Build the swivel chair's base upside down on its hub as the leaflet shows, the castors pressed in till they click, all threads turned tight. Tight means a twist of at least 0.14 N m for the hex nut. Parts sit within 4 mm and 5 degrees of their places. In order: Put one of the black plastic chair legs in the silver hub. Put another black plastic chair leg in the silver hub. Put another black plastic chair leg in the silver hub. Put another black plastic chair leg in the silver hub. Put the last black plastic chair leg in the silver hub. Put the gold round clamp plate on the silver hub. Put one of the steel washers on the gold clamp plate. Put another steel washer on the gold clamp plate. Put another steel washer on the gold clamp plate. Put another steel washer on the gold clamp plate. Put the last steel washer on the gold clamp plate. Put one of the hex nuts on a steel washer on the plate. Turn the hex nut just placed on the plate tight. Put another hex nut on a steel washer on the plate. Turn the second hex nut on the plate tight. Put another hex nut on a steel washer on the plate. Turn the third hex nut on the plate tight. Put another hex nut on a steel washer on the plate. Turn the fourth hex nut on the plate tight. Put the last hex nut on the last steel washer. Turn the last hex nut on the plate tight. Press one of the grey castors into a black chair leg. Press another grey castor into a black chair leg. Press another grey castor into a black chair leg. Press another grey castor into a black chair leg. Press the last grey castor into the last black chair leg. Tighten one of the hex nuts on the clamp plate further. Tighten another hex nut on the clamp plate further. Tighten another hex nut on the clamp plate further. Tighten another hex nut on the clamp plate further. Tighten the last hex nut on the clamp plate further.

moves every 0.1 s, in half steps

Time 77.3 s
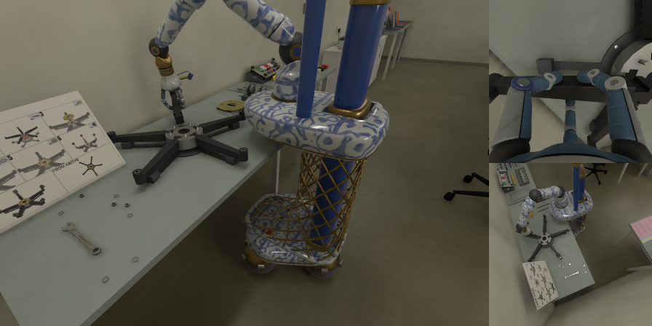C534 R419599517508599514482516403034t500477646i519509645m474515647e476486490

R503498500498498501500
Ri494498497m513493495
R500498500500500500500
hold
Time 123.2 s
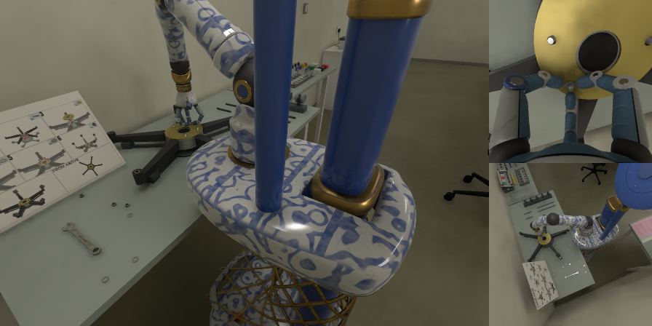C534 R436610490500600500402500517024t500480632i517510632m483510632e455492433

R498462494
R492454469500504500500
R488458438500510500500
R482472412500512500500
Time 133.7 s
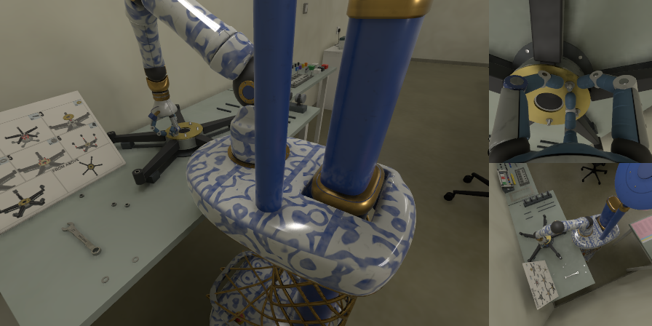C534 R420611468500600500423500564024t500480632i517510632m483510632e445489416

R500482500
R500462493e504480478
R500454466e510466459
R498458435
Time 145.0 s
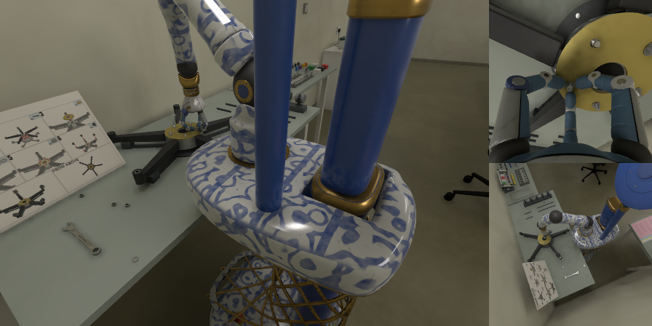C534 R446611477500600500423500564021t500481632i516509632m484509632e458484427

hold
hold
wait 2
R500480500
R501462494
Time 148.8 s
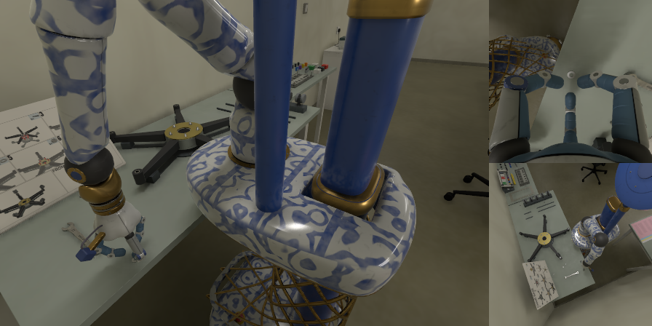C534 R430620338501600500423500564024t500480632i517510632m483510633e461482339

hold
R500502500
R497514500
R497526500
R497532500
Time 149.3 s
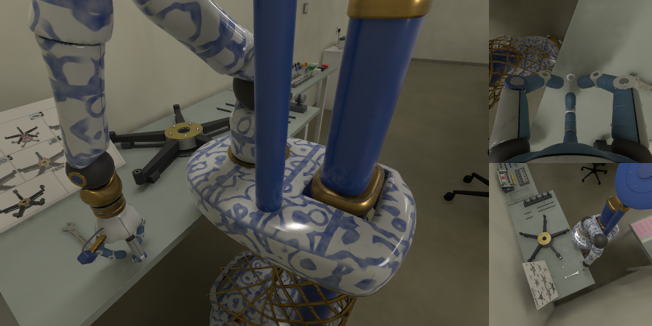C534 R429623337501600500423500564024t500480632i517510632m483510633e459484339

R498530501
R500526500
R500522500
R500512500
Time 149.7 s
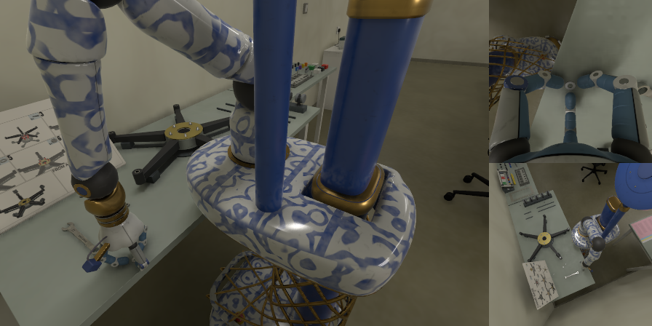C534 R429628337501600500423500564023t500480632i517510632m483510632e455488339

Rt500503501i498499501m502499501
R500504500t500504501i497498501m503498501
R500502500t500504501i497498501m503498501
Rt500503501i496498501m504498501
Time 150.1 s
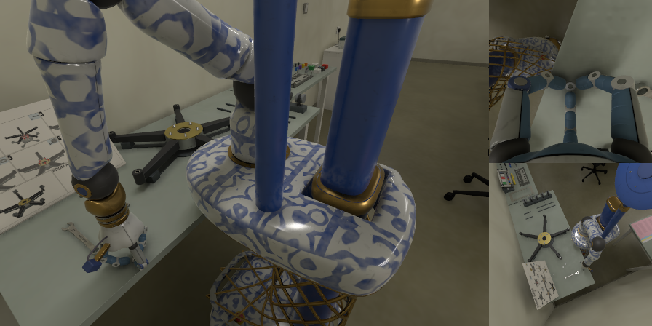C534 R429628337501600500423500564017t500484632i515508632m486508632e455488339

R501502502t500503501i496498501m504498501
R501500502t500503501i496498501m504498501
Rt500504500i496498500m504498500
Rt500499500i499500500m500499500
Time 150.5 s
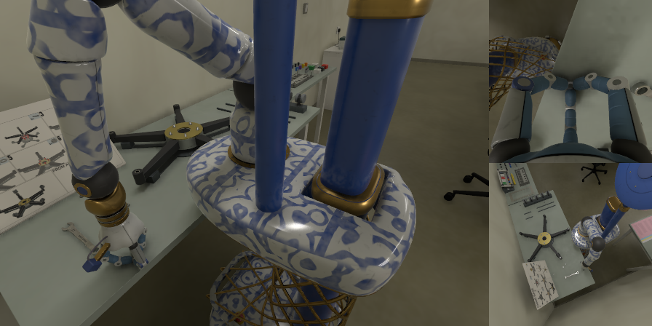C534 R429628337501600500423500564010t500487633i511506633m489507633e455488339

Rt500502498i497498497m503498497
Rt500503497i495497496m505497496
R500500500
Rt500503498
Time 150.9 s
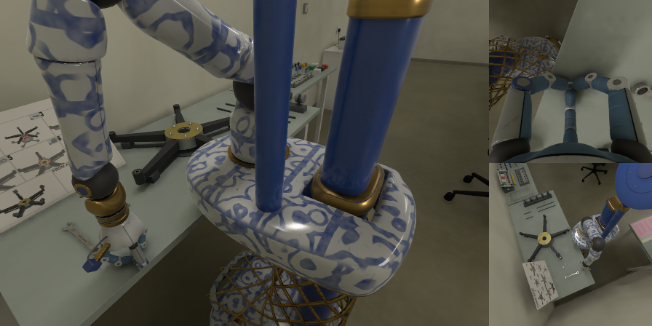C534 R429628337501600500423500564010t500487632i511506632m489506633e455488339

hold
hold
R500482500
R500464507
R504450529
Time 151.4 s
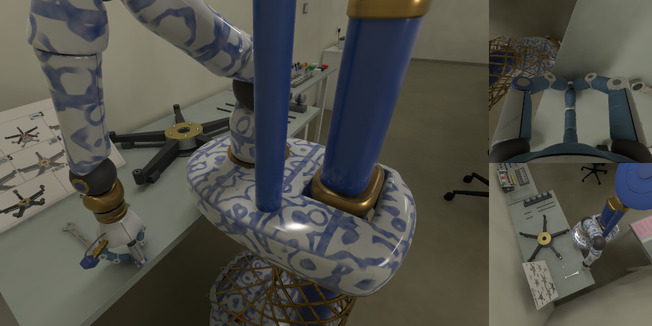C534 R429625338501600500423500564010t500487632i511506632m489506633e457485340

R504448558
R506454581500500500500
R507464596
R507472603
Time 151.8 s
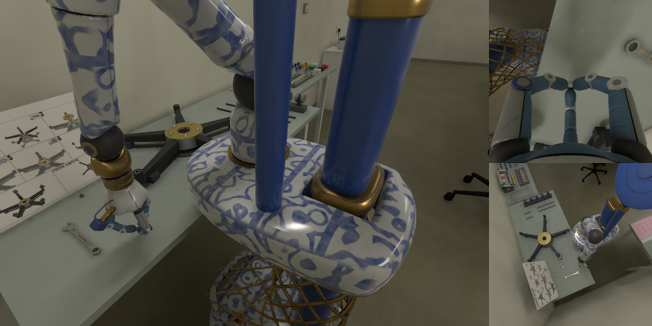C534 R430615353500600500423500564010t500487632i511506632m489506633e459476352

R508476605
R508480605
R508482605
R508484605
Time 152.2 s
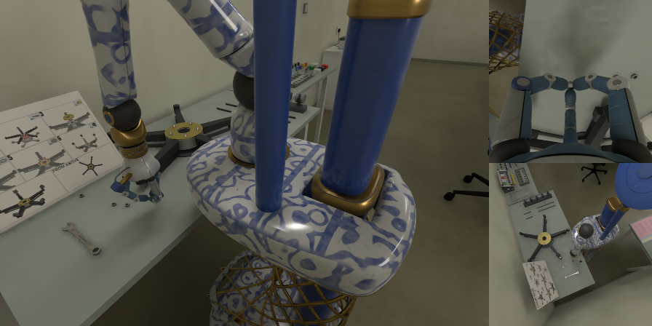C534 R431610375500600499423500564010t500487632i511506632m489506633e458470369

R508482605
R505482604
R505482604
R508484605
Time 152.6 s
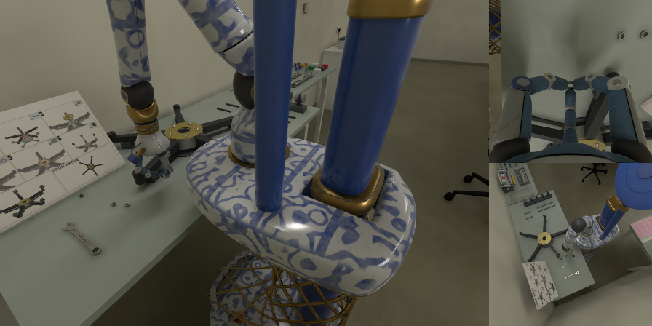C534 R433607398500600499423500564010t500487632i511506632m489506633e459468383

R508482605
R506482606e504500541
R505482604
R507482603
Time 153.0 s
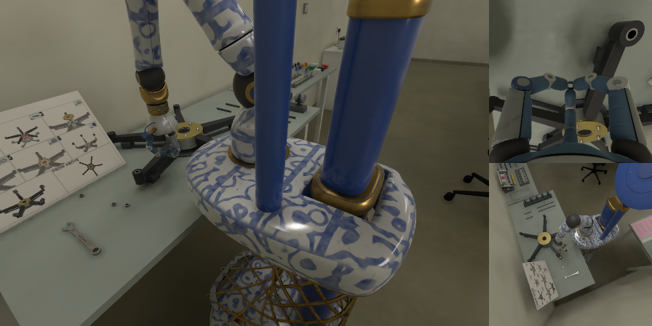C534 R434603420500600499423500564010t500487632i511506632m489506633e461468393

R508482605
R506484606
R506488606
R506492606
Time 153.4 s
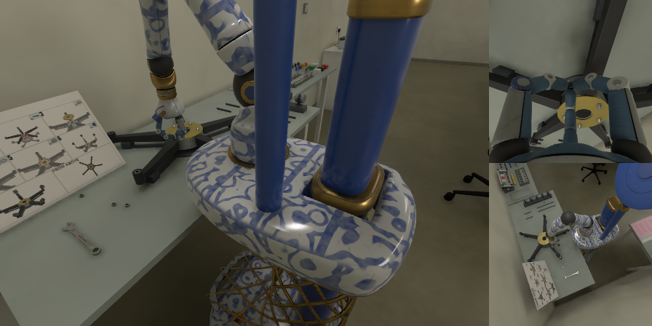C534 R435599442500600499423500564010t500487632i511506632m489506633e461469403

R507498603
R505510590
R505522570
R503530539
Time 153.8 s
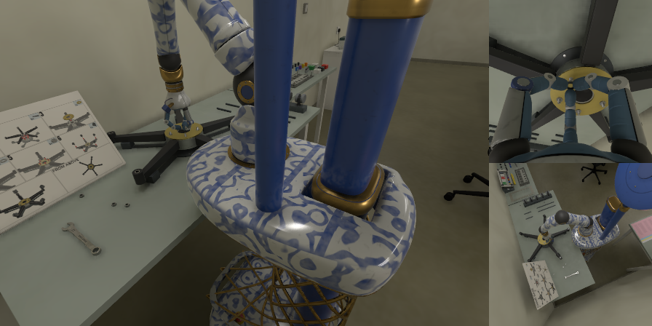C534 R437601460500600499423500564010t500487632i511506632m489506633e459475414

R500530514
R498518501
hold
hold
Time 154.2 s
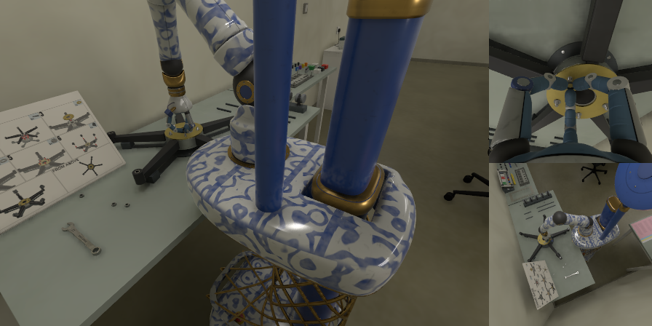C534 R437606463500600500423500564010t500487632i511506632m489506633e457478417

hold
R500500500
R500504500
R502508499
R500508500
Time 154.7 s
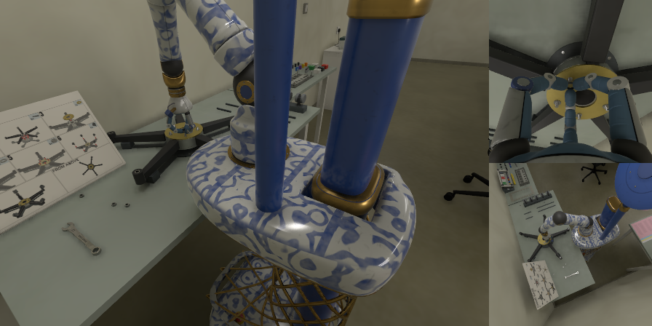C534 R437606463500600500423500564010t500487632i511506632m489506633e457478418

R500508500
R500508500
R500508500
R500508500
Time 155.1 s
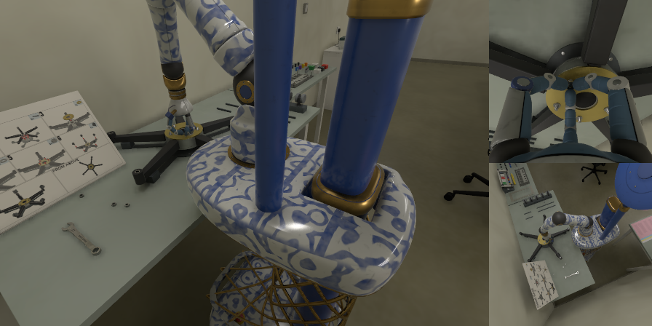C534 R437608463500600500423500564010t500487632i511506632m489506633e456479419

R500510500
R500510500
R500510500
hold
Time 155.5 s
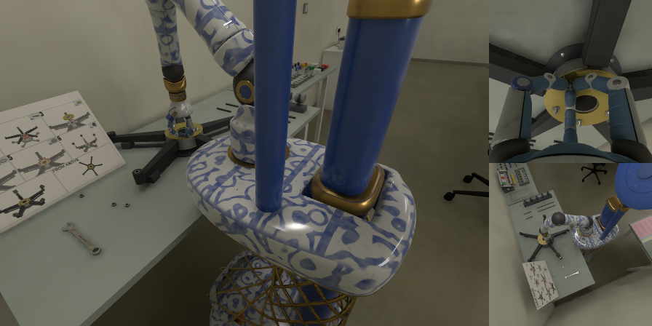C534 R437610463500600500423500564010t500487632i511506632m489506633e456481420

hold
hold
Rt500502499i498498499m503499499
Rt500501500i499500500m501500500
Rt500499500i501501500m499500500
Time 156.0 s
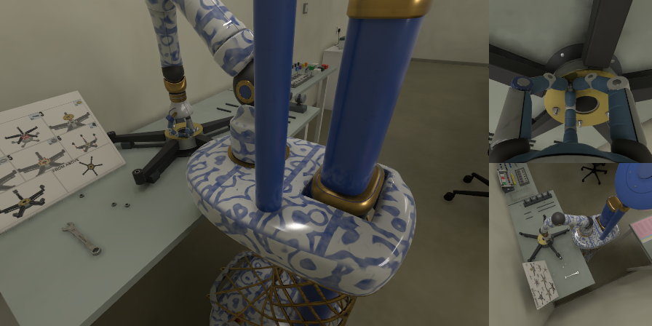C534 R437611463500600500423500564010t500487633i511506633m489506633e456481420

Rt500498500i502501500m498501500
Rt500497500i503501500m497501500
Rt500494500i505503500m494503500
Rm495503500
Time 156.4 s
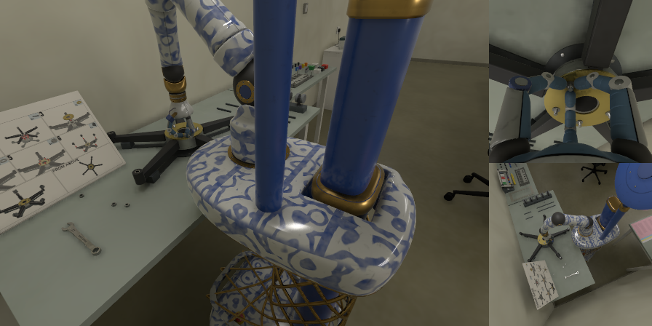C534 R437611463500600500423500564014t500485633i513507633m487507633e456481420

Ri503502500
hold
hold
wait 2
R500482500
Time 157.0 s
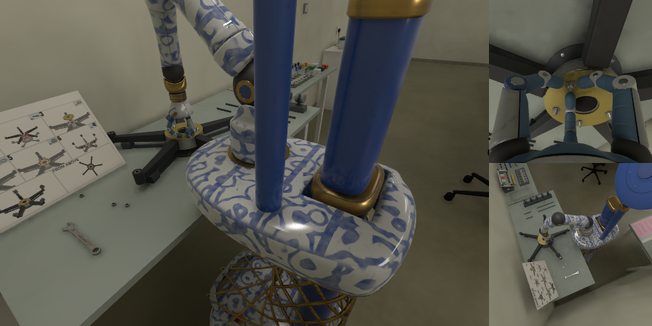C534 R437611463500600500423500564023t500480632i517510633m483510633e456481420

R498464494500496500500
R486456473502480499500
R473458448502462499500
R460472426500450500500
